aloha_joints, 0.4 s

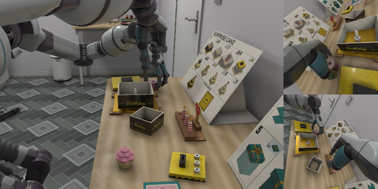R joints -12 116 65 124 105 -55 10, 625 -181 1024, 0 0 -100, 67 74 0, 13, tips 21 35 153, 23 82 155, 9 54 93. L joints 81 48 -35 115 73 -80 -7, 702 173 823, 0 0 -100, -58 82 0, 70, tips 22 -13 153, 30 -103 155, 6 -103 155. Torso joints 271. Base. Camera 487 -912 1239, 14 91 -40, 99 -15 0
[1.420, 0.840, -0.618, 2.005, 1.282, -1.388, -0.115, 0.59, 0.022, -0.013, 0.153, 0.030, -0.103, 0.155, 0.006, -0.103, 0.155, -0.213, 2.022, 1.135, 2.163, 1.832, -0.959, 0.183, 0.11, 0.021, 0.035, 0.153, 0.023, 0.082, 0.155, 0.009, 0.054, 0.093, 0.271, 0.000, 0.000, 0.000]

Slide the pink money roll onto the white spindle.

[1.416, 0.841, -0.618, 2.006, 1.279, -1.384, -0.116, 0.52, 0.022, -0.018, 0.153, 0.030, -0.099, 0.155, 0.006, -0.098, 0.155, -0.213, 2.023, 1.135, 2.162, 1.832, -0.959, 0.183, 0.11, 0.022, 0.035, 0.153, 0.023, 0.081, 0.155, 0.008, 0.054, 0.093, 0.271, 0.000, 0.000, 0.000]
